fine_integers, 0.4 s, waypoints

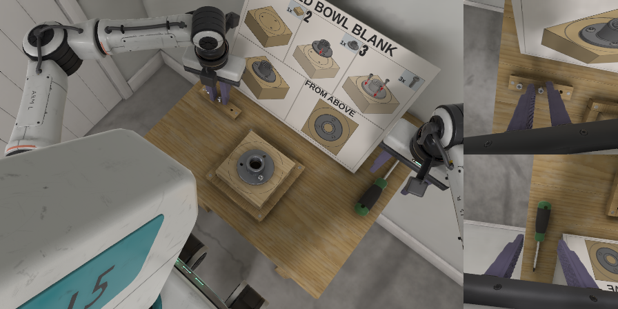R 546 -188 907, 0 0 -100, 0 100 0, 64. L 488 243 832, 0 0 -100, 34 -94 0, 22. Base. Camera 196 -101 1641, 23 25 -94, 65 -76 -5
54570,-18771,90685,17,-31412,-37,6363,48760,24272,83246,30934,5456,-34,2160,0,0,0

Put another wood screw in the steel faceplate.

54572,-18776,90687,15,-31412,-37,6363,48761,24280,83695,30929,5449,-30,0,-4,3,3
